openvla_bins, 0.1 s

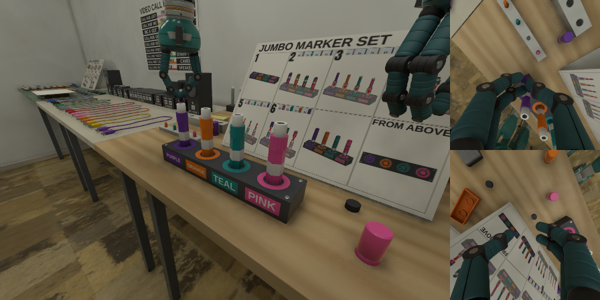R 238 -55 217, 0 91 42, -96 13 -26, 35, tips 0 -27 146, 12 26 147, -12 26 147. L -110 -144 454, -10 88 46, 98 1 20, 0, tips 0 8 145, 12 -11 147, -12 -3 145. Base. Head 40 25. Camera 208, 0 -91 -42

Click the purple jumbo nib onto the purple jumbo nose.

128 128 128 128 128 128 71 128 128 128 128 128 128 128 128 128 131 127 111 128 128 128 0 128 128 128 128 128 128 128 128 128 128 128 128 128 128
